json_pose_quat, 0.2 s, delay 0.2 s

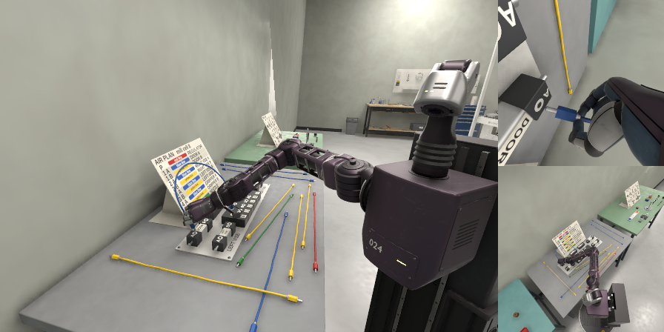R 459 -486 93, 47 -68 -56, 82 57 0, 0, tips 15 30 90, 16 45 92, 6 38 53, -9 37 46, -19 35 42. Base. Camera 588 281 541, -40 -86 -31, -91 42 2
{"arm": {"position": [0.459, -0.486, 0.093], "rotation": [0.415, 0.409, 0.783, -0.218], "gripper": 0.000, "thumb": [0.015, 0.030, 0.090], "index": [0.016, 0.045, 0.092], "middle": [0.006, 0.038, 0.053], "ring": [-0.009, 0.037, 0.046], "little": [-0.019, 0.035, 0.042]}, "base": [0.000, 0.000, 0.000]}

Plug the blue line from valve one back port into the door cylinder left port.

{"arm": {"position": [0.462, -0.485, 0.086], "thumb": [0.016, 0.042, 0.085], "index": [0.018, 0.034, 0.085], "little": [-0.018, 0.035, 0.042]}}
